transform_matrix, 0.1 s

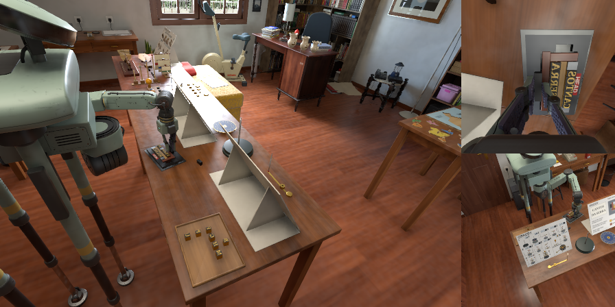R 482 257 45, 0 1 -100, -97 -24 0, 13. Base. Camera 307 -720 746, 37 71 -60, 90 -42 6
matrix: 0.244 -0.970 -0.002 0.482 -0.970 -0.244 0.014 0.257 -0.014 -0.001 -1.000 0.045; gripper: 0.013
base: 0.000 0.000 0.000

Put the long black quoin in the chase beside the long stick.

matrix: 0.243 -0.970 -0.002 0.482 -0.970 -0.243 0.010 0.257 -0.010 -0.001 -1.000 0.042; gripper: 0.009
